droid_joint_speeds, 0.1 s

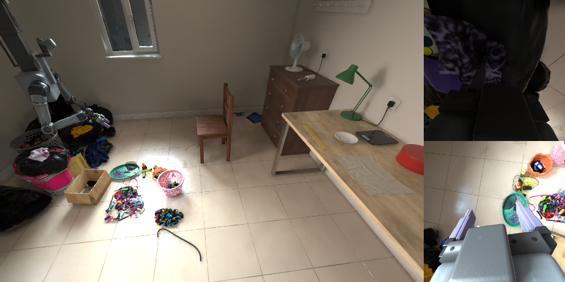R joints -16 8 0 123 -16 -71 21, 445 -250 599, 57 0 -82, 0 -100 0, 94. L joints 6 10 81 47 16 -57 -3, 108 617 283, -7 0 -100, 100 4 -7, 37. Torso joints 193. Base. Camera 733 -2224 1607, 34 72 -60, 90 -43 0

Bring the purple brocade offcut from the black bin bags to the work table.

[0.00, 0.00, 0.00, 0.00, 0.00, 0.00, 0.00, 0.00, 0.01, 0.07, 0.02, -0.17, -0.04, 0.10, 0.03, 0.60, 0.000, 0.000, 0.000, 0.00]
